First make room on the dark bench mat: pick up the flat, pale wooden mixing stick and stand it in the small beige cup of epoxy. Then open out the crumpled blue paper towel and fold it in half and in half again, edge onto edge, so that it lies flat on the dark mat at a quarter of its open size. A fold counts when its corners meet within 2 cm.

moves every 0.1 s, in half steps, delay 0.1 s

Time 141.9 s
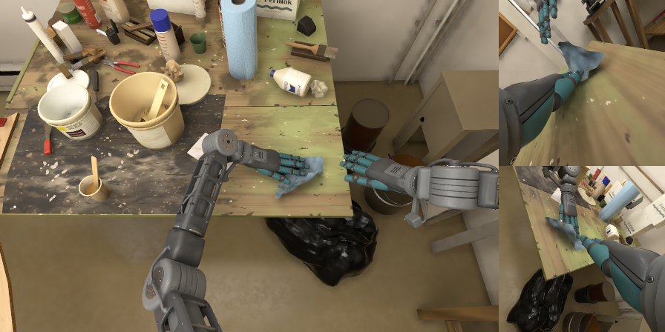C562 R569674322510600501444505583029t555604575i527644597m504653602r483645597e663602278 L510706350518598509402518508034t556396574i527352591m504341595r482352594e455659266

R406512500500534500500e396508556 Li500513513m501519520r499497493
R418518496500528500500e406508543 Lm501520520r500501501
R446532489500516500500 Li500512512m501521521r500504507
R470544478 Li499515515m501524523r501505508
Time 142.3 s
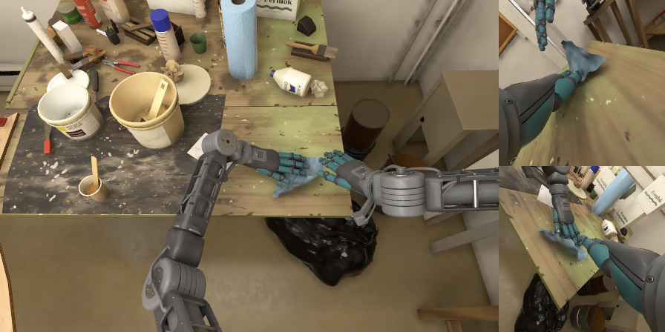C562 R554676323510599499461505592029t555604575i527644597m504653602r483645597e648604286 L510706350518598509402518508034t556396574i527352590m505341595r482350590e455659266

R487544470 Li499516516m500525524
R492538463500500500500 Li499516516m500524523r500503503
R496530460 Li499516517m500525523
R500524457 Li499517517r500502502
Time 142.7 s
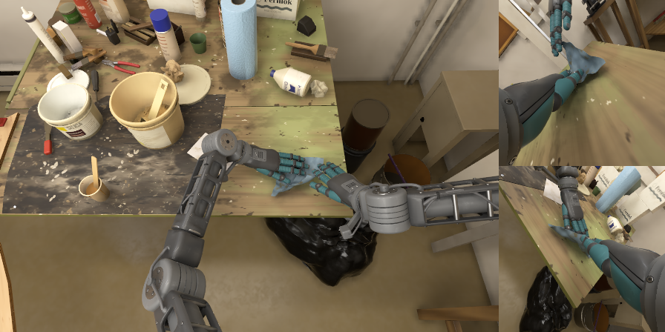C562 R551684317510599499462505592029t555604575i527644597m504653602r483645597e643609288 L510705350519598509402518508033t556396574i527353592m504342596r482354596e455660266

R502524473e500506500 Li499518518m501526523r501502502
R502526496 Li499519518m501526523
R501526514 Li499520519m501526523r501501502
R500526520 Li499520519m501527523
